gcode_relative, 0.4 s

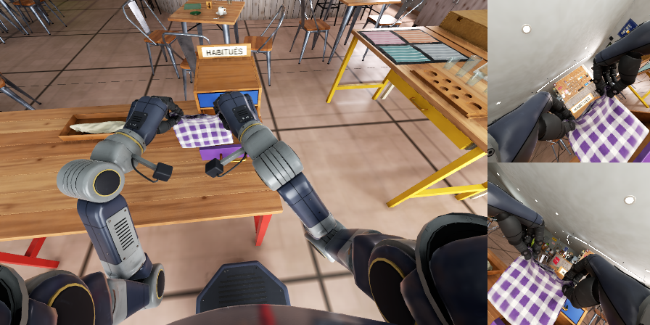R 488 13 346, 70 27 -67, 62 24 74, 0, tips 16 44 122, 23 57 126, 4 55 124, -12 50 122, -27 53 110. L 487 129 347, 69 -27 -67, -62 24 -74, 0, tips 15 -46 124, 21 -58 127, 4 -56 126, -12 -44 120, -27 -49 109. Base. Head -6 54. Camera 105 -7 661, 58 -6 -81, -10 -100 0

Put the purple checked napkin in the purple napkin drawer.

T1 G91 G1 X23.5 Y-17.4 Z-2.7
T2 G91 G1 X24.2 Y-18.3 Z-2.8
